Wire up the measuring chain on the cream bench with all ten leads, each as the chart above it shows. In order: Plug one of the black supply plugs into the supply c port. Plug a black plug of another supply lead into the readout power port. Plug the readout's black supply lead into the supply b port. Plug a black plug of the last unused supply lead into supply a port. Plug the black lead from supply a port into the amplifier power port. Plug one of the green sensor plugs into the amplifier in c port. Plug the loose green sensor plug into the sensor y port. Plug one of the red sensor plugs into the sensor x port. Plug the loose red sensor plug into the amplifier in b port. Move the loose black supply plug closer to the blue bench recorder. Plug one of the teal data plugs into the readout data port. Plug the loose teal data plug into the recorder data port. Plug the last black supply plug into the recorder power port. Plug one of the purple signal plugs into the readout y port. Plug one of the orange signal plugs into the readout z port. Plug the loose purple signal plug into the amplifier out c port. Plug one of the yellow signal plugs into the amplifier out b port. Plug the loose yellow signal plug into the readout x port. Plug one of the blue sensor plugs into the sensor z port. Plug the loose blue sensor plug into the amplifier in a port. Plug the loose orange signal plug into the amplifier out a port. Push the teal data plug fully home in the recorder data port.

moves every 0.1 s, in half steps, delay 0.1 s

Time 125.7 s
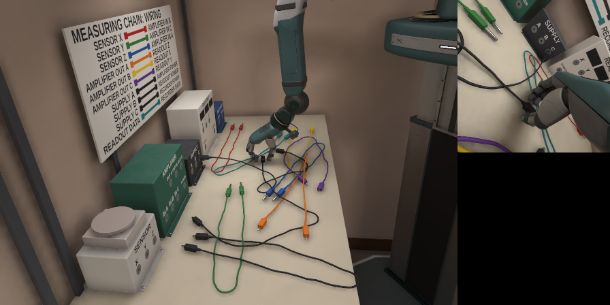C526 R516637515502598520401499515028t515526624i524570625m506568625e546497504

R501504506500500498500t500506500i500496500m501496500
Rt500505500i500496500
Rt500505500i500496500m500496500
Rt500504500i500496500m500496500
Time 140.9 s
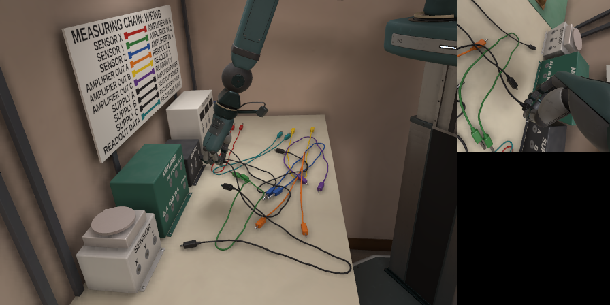C526 R484610470499586551441541430008t514533624i524554626m503557624e543475467

R494536607519462476500
R483546599514466478500
R475552579508472483500
R468550560505480487500
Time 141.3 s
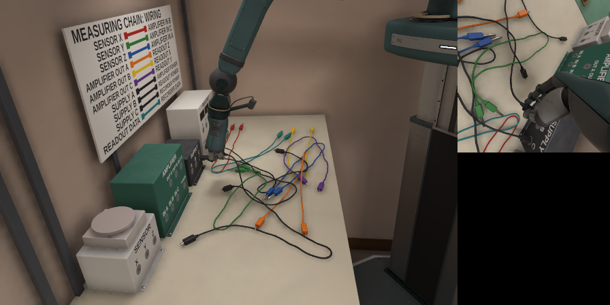C526 R481619491498580560468556424008t514533624i524554626m503557624e540489477

R466546538503488494500
R466542520i495480490
R473534509
R478526504500500500500
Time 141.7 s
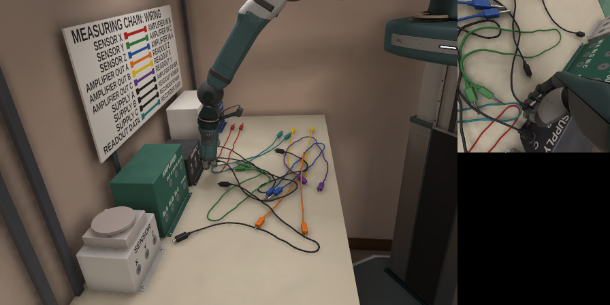C526 R474628497497579561474558423008t514533624i524554626m503557624e539504480

R488514501t504533485i495481491m502487493
Rt503526489i496484492m502490495
Rt503525490i496485493
Rm501491496
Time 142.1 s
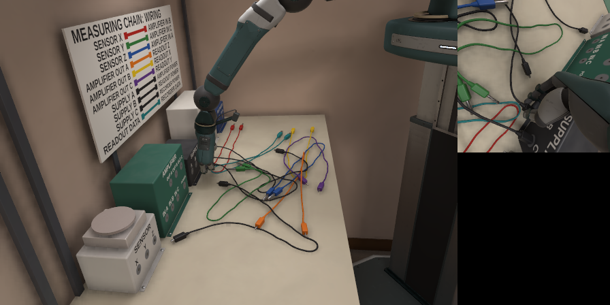C526 R473630497497579561475558423008t514532624i526553625m505557625e539508480

hold
hold
hold
R492498503500496498500
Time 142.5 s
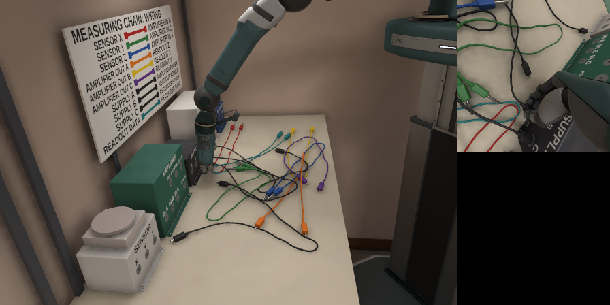C526 R473630497497579561474558423008t513533624i522555625m507557625e539507480

R486496504502494496500
R486496504502494496500
R486498504502492496500
R486498504
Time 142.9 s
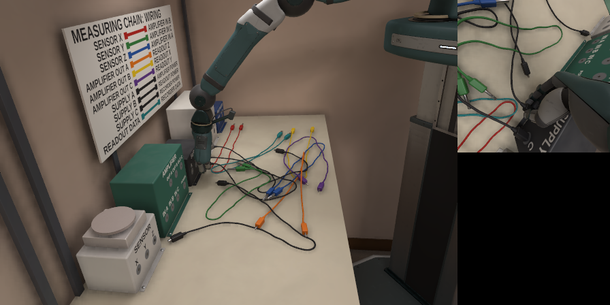C526 R469629498497579561480559422008t513533624i522555625m507557625e539511480

R488500503
R488500501500500500500
R488500501
R486500502t505527489i498484493m498490495
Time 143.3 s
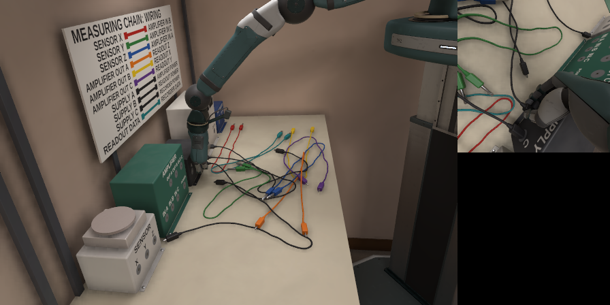C526 R468629498497579561481560422008t514533624i522555625m507557625e539514480

R482500502t505530487i498482492m498488494
R480498502t505533484i497480490m499486493
R480496504t504535483i495479489
R478496504i492480490
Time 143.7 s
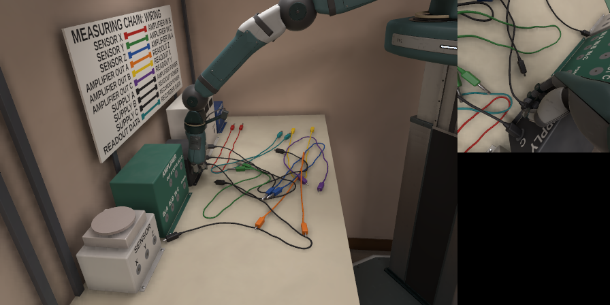C526 R466629498497579561481560422008t518533624i527555626m508556624e540519480

R476498505
R483498506
Ri494481491m496485492
R496498502
